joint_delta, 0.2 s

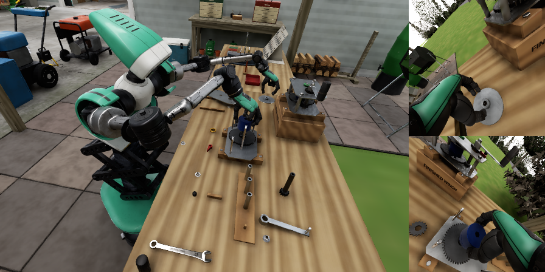R joints 125 20 -84 89 -107 84 -120, 596 37 977, 1 -1 -100, 98 18 1, 51, tips 16 15 124, 24 82 126, 6 80 125, -10 43 56, -22 42 51. L joints 108 69 -73 68 78 -68 9, 653 528 902, 0 0 -100, -98 -18 0, 42, tips 15 -19 124, 24 -76 125, 6 -75 125, -10 -41 66, -21 -39 59. Torso joints 111. Base. Camera 662 -687 1447, -24 74 -62, 93 35 5

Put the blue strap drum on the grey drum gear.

R496500496504496496505485t502522496i499488499m500488497r500499500l501499501 L500501500500500500500501i500500500m500500500l500500500 B500500500
